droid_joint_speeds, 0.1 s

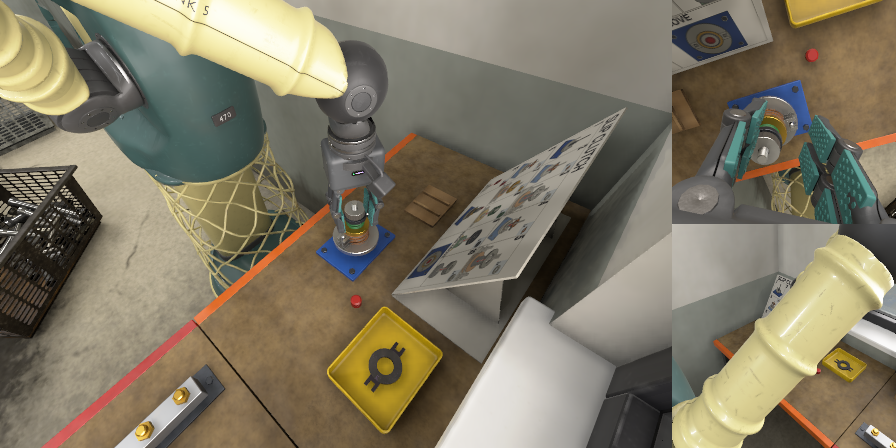R joints 141 17 42 113 -47 -54 -88, 633 -12 176, 0 0 -100, -53 -85 0, 45. Torso joints 611. Base. Camera 874 -261 588, -47 40 -79, 71 70 -7

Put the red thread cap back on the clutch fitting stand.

[0.04, -0.06, -0.17, -0.04, 0.11, 0.10, 0.45, 0.59, 0.000, 0.000, 0.000, 0.00]
